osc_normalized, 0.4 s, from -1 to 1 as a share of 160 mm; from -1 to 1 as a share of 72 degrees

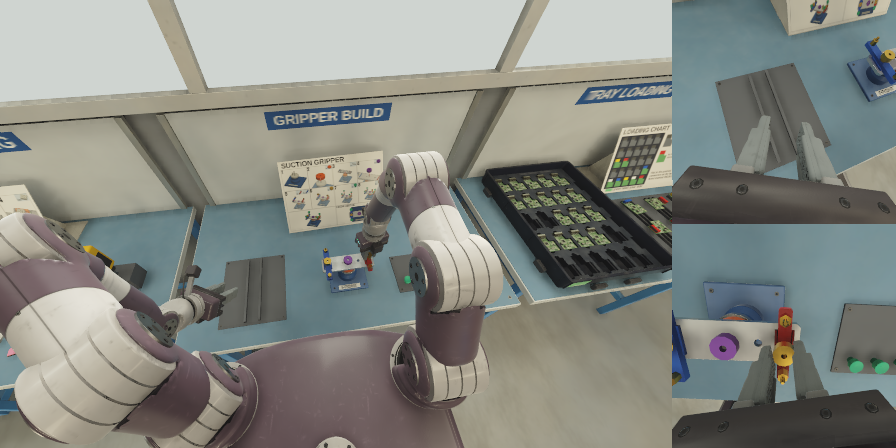R 438 -188 132, 1 0 -100, 23 -97 0, 23. L 342 256 199, 58 -31 -75, -48 -88 -1, 32. Base. Camera 16 -10 889, 60 -9 -80, -15 -99 0

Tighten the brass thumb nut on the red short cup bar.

[0.000, 0.000, 0.000, -0.002, 0.000, -0.001, 1.00, 0.000, 0.000, 0.000, 0.000, 0.000, 0.000, 0.32, 0.000, 0.000, 0.000]
